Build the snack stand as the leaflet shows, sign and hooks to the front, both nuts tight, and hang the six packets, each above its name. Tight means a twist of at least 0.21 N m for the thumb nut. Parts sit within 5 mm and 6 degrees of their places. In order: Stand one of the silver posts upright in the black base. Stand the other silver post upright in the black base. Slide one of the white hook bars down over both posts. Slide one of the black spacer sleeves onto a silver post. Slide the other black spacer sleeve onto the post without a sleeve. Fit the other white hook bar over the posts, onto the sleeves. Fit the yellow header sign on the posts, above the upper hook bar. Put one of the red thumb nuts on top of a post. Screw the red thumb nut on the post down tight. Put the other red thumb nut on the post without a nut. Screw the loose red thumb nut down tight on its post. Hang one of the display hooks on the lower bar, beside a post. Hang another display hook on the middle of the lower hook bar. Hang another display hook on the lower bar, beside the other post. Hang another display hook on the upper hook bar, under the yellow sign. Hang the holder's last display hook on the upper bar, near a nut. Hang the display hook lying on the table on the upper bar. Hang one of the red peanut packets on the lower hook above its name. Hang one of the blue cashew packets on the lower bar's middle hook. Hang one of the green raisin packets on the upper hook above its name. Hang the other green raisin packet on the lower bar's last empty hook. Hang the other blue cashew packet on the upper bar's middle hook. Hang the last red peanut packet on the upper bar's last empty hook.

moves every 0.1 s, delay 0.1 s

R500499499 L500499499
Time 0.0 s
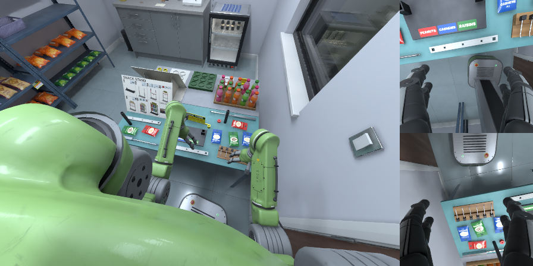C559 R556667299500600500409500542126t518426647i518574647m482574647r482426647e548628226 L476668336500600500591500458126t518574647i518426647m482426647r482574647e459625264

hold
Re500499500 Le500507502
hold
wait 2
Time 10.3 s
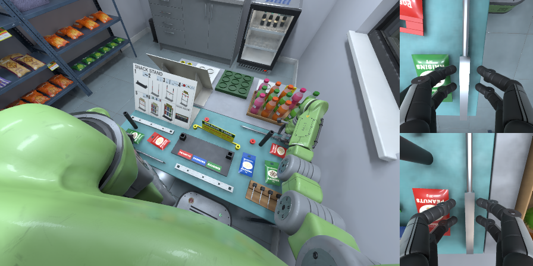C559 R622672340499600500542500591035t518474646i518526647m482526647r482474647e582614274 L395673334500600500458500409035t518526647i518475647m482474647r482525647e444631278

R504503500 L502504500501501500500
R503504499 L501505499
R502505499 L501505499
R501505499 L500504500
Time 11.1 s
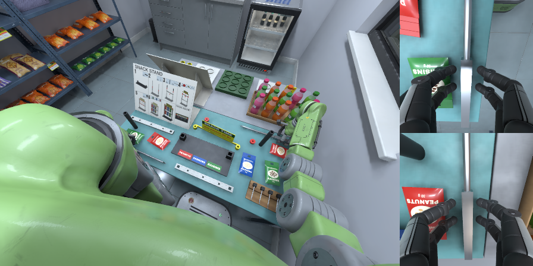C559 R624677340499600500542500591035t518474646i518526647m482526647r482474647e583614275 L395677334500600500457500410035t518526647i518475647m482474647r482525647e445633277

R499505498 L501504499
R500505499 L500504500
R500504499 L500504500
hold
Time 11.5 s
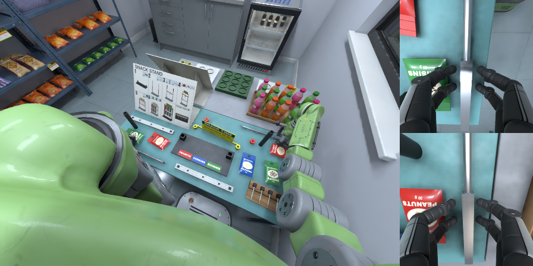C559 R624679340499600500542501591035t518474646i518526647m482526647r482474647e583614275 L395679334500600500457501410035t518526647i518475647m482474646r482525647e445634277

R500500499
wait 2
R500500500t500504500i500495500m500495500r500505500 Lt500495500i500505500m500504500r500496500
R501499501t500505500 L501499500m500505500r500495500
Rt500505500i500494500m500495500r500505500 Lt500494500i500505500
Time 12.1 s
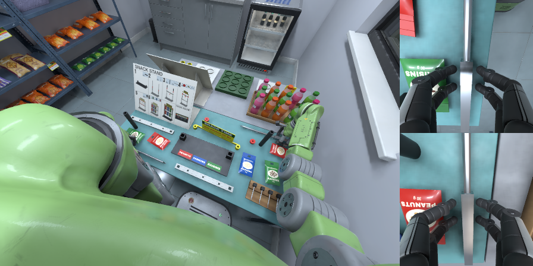C559 R624679340499600500542500591031t518476646i518524647m482524647r482476647e583614275 L395679334500600500457500410031t518523647i518477647m482476646r482524647e445634277

Rt500505500i500494500m500495500r500506500 Lt500495500i500505500m500505500r500495500
Rt500505500i500494500m500495500r500505500 Lt500495500i500505500m500505500r500495500
R500499499t500505500i500494500m500495500r500506500 Lt500495500i500505500r500495500
Rt500505500i500499500m500494500r500506500 Lt500499500i500505500m500505500r500495500
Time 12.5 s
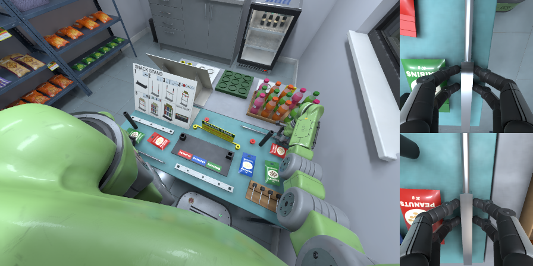C559 R624679340499600500542500591019t518483646i518517647m482518647r482482647e583614275 L396679334500600500457500410019t518517647i518482647m482482646r482518647e445634277

Rt500499500m500497500r500501500 Li500501500m500505500r500495500
Rt500513494i500479491m500481491r500520491 Lt500497499i500503499m500501499r500498499
Rt500526486i500461477m500463478r500537478 Lt500483493i500521490m500519491r500480490
Rt500535479i500452465m500453465r500547465 Lt500471485i500538477m500536478r500463477
Rt500534479i500454466m500455467 Lt500465478i500547465m500546467r500454466
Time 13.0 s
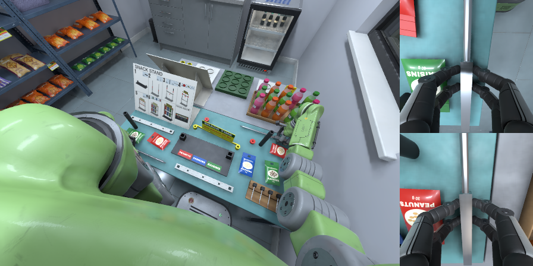C559 R624679340499600500542500591014t518485646i518515646m482515646r482485646e583614275 L396679334500600500457500410015t518515647i518484647m482484646r482516646e445634277

Lm500545468r500455468
Rr500545467
Rt500532480m500455467
Li500547466
L499498499
R500498499
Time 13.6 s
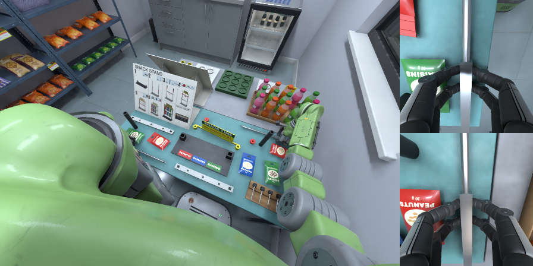C559 R624679340499600500542500591013t518486645i518515646m482515646r482486646e583614275 L396679334500600500457500410013t518513646i518485646m482485645r482514645e445634277

hold
L500498499
hold
hold
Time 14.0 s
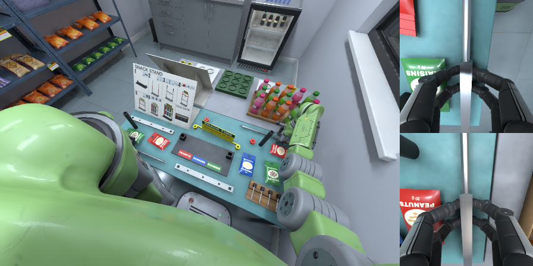C559 R624679340499600500542500591013t518486645i518515646m482515646r482486646e583614275 L395679334500600500457501410013t518513646i518485646m482485645r482514645e445634277

R500497499 L500497499
R500493499e500495500 L500493499e500495501
R500487499e500488500 L500488498e500489501
R500481498e500481500 L500482498e500482500
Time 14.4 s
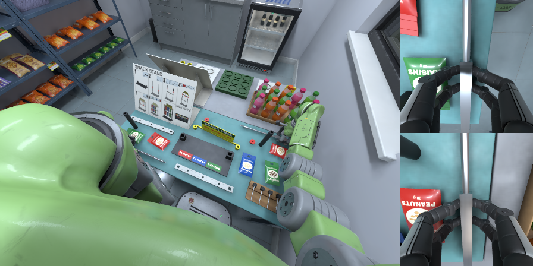C559 R624679340499600500542500591013t518486645i518515646m482515646r482486646e583614275 L395678334500600500457501410013t518513646i518485646m482485645r482514645e445634277

R500476498e500477500 L500476499e500478501
R500472499e500476500 L500472499e500476501
R500471499e500476501 L500471499e499476501
R500473499e500476501 L501473499e500476501
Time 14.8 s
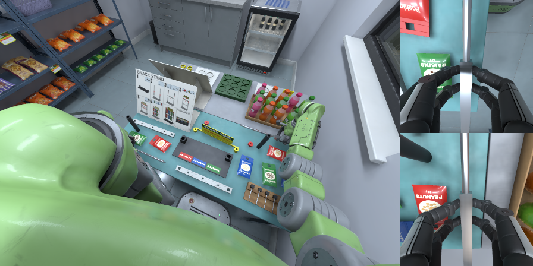C559 R624678340499600500542500591013t518486645i518515646m482515646r482486646e583615275 L395677334500600500457500410013t518513646i518485646m482485645r482514645e445635277

R500475499e500476501 L501475499e500477501
R500476499e500476501 L500477499e500477501
R500477498e500476500 L500477499e500477501
R500477498e500475500 L500477499e500477501
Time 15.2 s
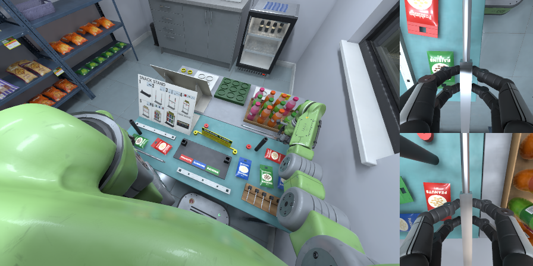C559 R624677340499600500542500591013t518486645i518515646m482515646r482486646e583615275 L395677334500600500457500410013t518513646i518485646m482485645r482514645e445635277

R500476498e500475501 L500475499e500477501
R500475499e500475501 L500475499e500477501
R500475499e500476501 L500475499e500477501
R500477499e500477501 L500478498e500478501
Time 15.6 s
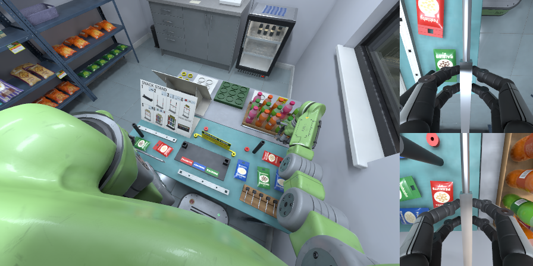C559 R624677340499600500542500591013t518486645i518515646m482515646r482486646e583615275 L395677334500600500457501410013t518513646i518485646m482485645r482514645e445635277

R500478499e500477501 L500478498e500478501
R500478498e500477501 L500478498e500478501
R500476498e500476500 L500476499e500477501
R500478498e500476500 L500478499e500478501
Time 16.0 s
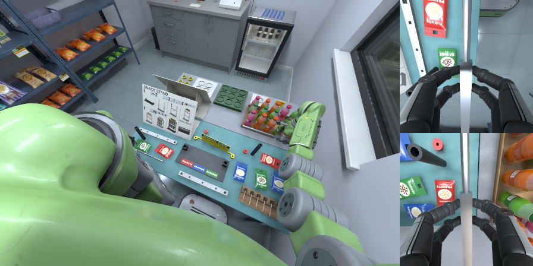C559 R624677340499600500542500591013t518486645i518515646m482515646r482486646e583615275 L395677334500600500457500410013t518513646i518485646m482485645r482514645e445635277

R500483499e500477501 L500483499e501480500
R500490499e500485501 L500489499e501487500
R500494499e500493501
hold
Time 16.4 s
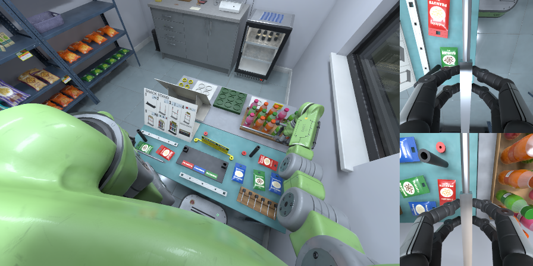C559 R624679340499600500542500591013t518486645i518515646m482515646r482486646e583614275 L395679334500600500457500410013t518513646i518485646m482485645r482514645e445634277

hold
hold
hold
B497502500
B489508500
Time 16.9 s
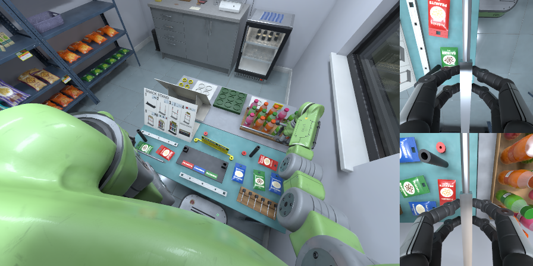C559 R624679340499600500542500591013t518486645i518515646m482515646r482486646e583614275 L395679334500600500457500410013t518513646i518485646m482485645r482514645e445634277

B478515500
R497496496501500499500 L497499497500500500500 B467522501
B457528501
B451533501
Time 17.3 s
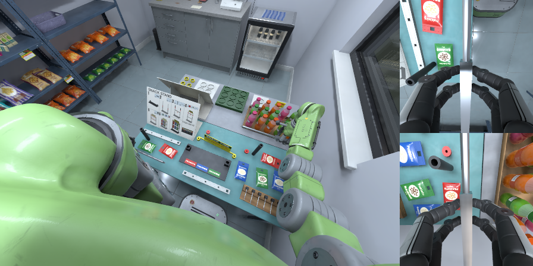C560 R623680339499600500542500591013t518486645i518515646m482515646r482486646e579614272 L394678333500600500457500410013t518513646i518485646m482485645r482514645e442634275

B447536501
B447536501
B449534501
B454531501
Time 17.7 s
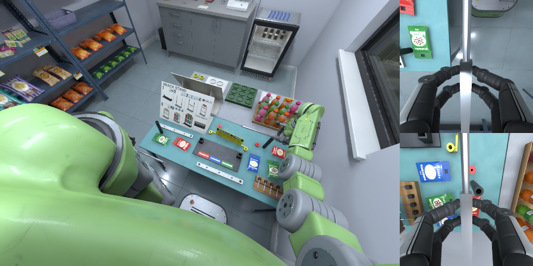C559 R625678340500600501542499591013t518486645i518515646m482515646r482486646e583614275 L396679334500600500457500410013t518513646i518485646m482485645r482514645e446634278

L503498500 B461526501
Lt500468480i500547465m500545467r500456469 B470520501
B480513500
hold
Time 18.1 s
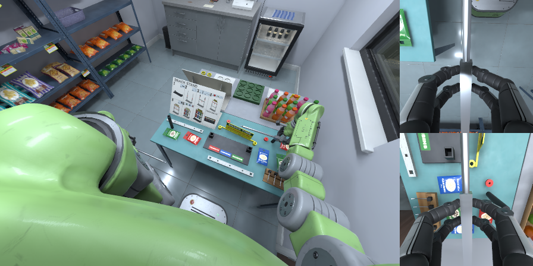C559 R625678341500600501542499591013t518486645i518515646m482515646r482486646e585614276 L396679335500600500457500410013t518514646i518485646m482485645r482514645e447634278

hold
hold
R502501501
hold
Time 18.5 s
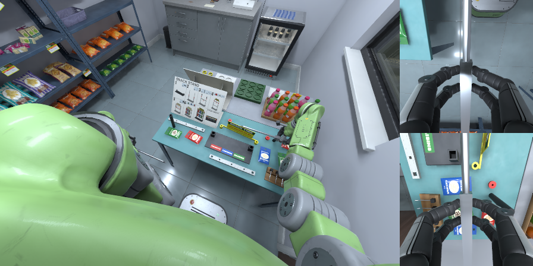C559 R625679340500600501542500591013t518486645i518515646m482515646r482486646e583614275 L396678334500600500457500410013t518514646i518485646m482485645r482514645e445634277

hold
hold
hold
hold
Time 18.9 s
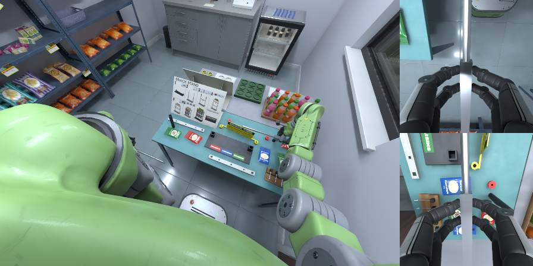C559 R624678340500600501542499591013t518486645i518515646m482515646r482486646e583614274 L395679334500600500457500410013t518514646i518485646m482485645r482514645e445634277

hold
hold
hold
Re500500501 Le501494499
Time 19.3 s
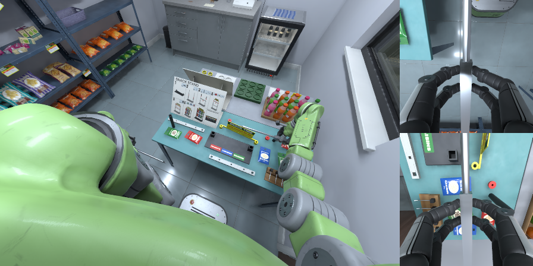C559 R624679340500600500542500591013t518486645i518515646m482515646r482486646e582614274 L395679334500600500457500410013t518514646i518485646m482485645r482514645e445634277

Re500501501 Le502489499
Re501501501 Le502488499
R502496496499498498500e501501502 L503498501501499500500e502489498
R506490491498493493500 L510498508504498499500
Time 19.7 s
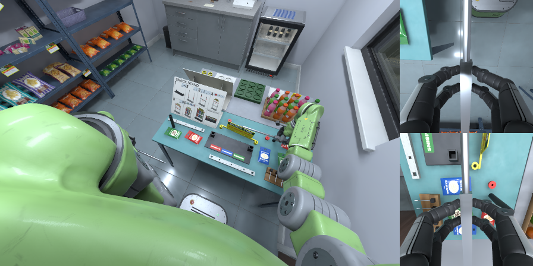C559 R624679340500600501542500591013t518486645i518515646m482515646r482486646e583615275 L395679334500600500457500410013t518514646i518485646m482485645r482514645e446631277

R510484488497489488500 L517498513506496497500
R511483485495487486500 L520498515507495496500
R511481486494487486500 L521498515507496497500
R510481487494486486500 L521498515507496497500
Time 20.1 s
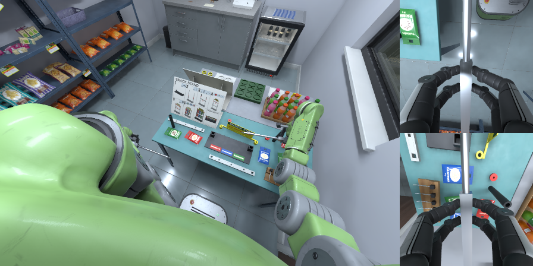C559 R628674336514599497529499596013t518486645i518515646m482515646r482486646e579619272 L401679339504600507462508408013t518514646i518485646m482485645r482514645e447629275

R510481488494486486500 L521498515507495496500
R511481488493487487500 L521498515507495495500
R512481489493487487500 L522497514507495495500
R512482490492486487500 L522495513507495496500
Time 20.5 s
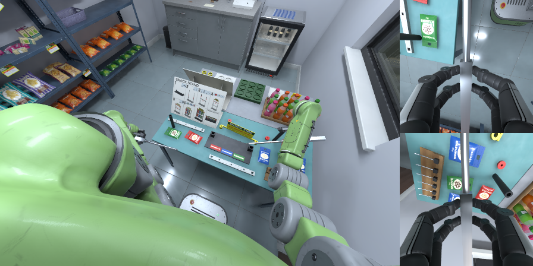C559 R633666331534594493510504599013t518486645i518515646m482515646r482486646e575622269 L411678346508598517469518407013t518514646i518485646m482485645r482514645e450630274

R511483490492486487500 L522495513507496496500
R511484490492487488500 L521495511506496495500
R510486491492487488500 L521495511506495495500
R509487493491487488500 L522494511506495495500
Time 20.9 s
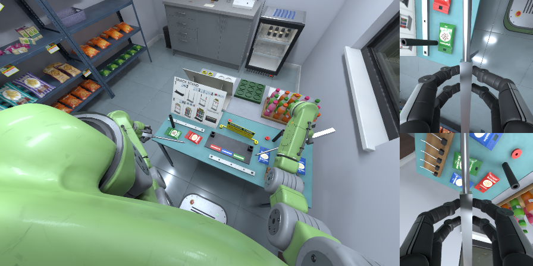C559 R638659327552585491491515598013t518486645i518515646m482515646r482486646e571625266 L420677352513596526477528407013t518514646i518485646m482485645r482514645e453630271

R507489495491487488500 L523494511507496495500
R507491496491487488500 L523494511507495494500
R507492495491487488500t500532481m500454466 L524496510506495494500
R507493496490487488500 L523496509506495494500
